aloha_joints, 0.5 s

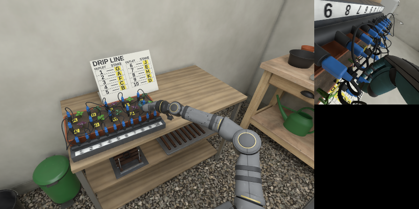R joints 46 62 78 80 -15 9 -127, 711 82 977, 96 -3 -26, 3 100 -1, 6, tips 12 29 104, 19 48 105, 2 49 105. Torso joints 416. Base. Camera 26 306 1544, 71 -32 -63, -40 -92 0
[0.806, 1.078, 1.358, 1.402, -0.256, 0.160, -2.222, 0.08, 0.012, 0.029, 0.104, 0.019, 0.048, 0.105, 0.002, 0.049, 0.105, 0.416, 0.000, 0.000, 0.000]

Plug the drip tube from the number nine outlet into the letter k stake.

[0.810, 1.095, 1.355, 1.413, -0.262, 0.151, -2.231, 0.00, 0.018, 0.062, 0.086, 0.016, 0.026, 0.094, 0.004, 0.036, 0.098, 0.415, 0.000, 0.000, 0.000]
